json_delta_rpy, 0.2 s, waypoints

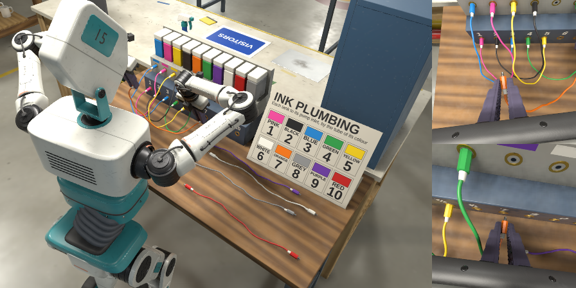R 527 -135 65, 36 -10 -93, -24 -97 1, 13. L 459 138 200, 37 -4 -93, -9 -100 0, 13. Base. Camera -577 -657 1071, 67 27 -69, 40 -91 3

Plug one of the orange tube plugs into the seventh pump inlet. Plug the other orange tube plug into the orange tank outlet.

{"right": {"position": {"x": 2.0, "y": 5.3, "z": -4.0}, "rotation": {"roll": 0.2, "pitch": -0.2, "yaw": 0.0}, "grip": 0.00}, "left": {"position": {"x": 0.5, "y": 0.1, "z": -0.2}, "rotation": {"roll": -0.1, "pitch": 0.3, "yaw": 0.3}, "grip": 0.00}, "base": {"forward": 0.0, "left": -0.1, "turn_left": 0.0}}
